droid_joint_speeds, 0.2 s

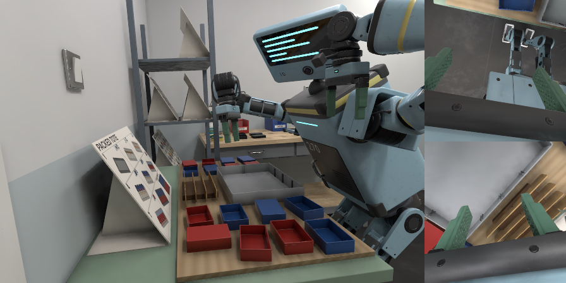R joints 132 13 -79 89 -71 95 -67, 462 22 203, -8 16 -98, 55 83 9, 68. L joints 45 116 39 136 -31 102 -121, 213 297 295, 0 0 -100, 0 -100 0, 110. Torso joints 379. Base. Camera 610 909 344, -8 -98 -16, -99 9 -5

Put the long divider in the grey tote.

[-0.11, 0.08, -0.06, -0.22, -0.09, -0.16, 0.29, 0.46, 0.00, 0.00, 0.00, 0.00, 0.00, 0.00, 0.00, 0.00, 0.000, 0.000, 0.000, 0.00]
